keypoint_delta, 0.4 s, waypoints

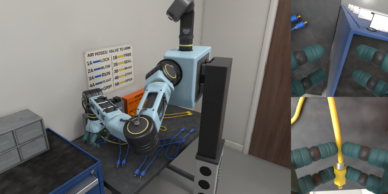R 121 678 1516, 0 100 0, -72 0 69, 2, tips 19 -8 109, 19 10 108, -19 13 108, -19 -12 108. L -212 519 750, 0 100 0, -46 0 -89, 34, tips 19 25 110, 19 -25 109, -19 -25 109, -19 25 110. Base. Camera 1549, -1 37 93, 100 2 0

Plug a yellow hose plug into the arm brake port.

R524458484497501505501501495t500512490i500483485m500483485r500516487 L500500500498500496502500504t500500500i500500500m500499500r500501500 B500500500
